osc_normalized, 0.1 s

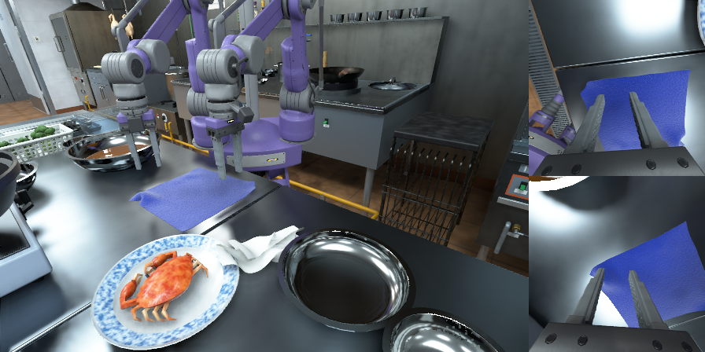R 334 -289 882, 0 0 -100, -24 97 0, 40. L 414 -64 882, 0 0 -100, 69 -73 0, 41. Camera 1032 0 1181, -89 3 -46, 5 100 -5

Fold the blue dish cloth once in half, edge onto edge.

[-0.033, 0.037, 0.013, 0.001, 0.013, 0.128, -0.18, 0.029, -0.024, 0.009, 0.002, 0.006, -0.002, -0.19]
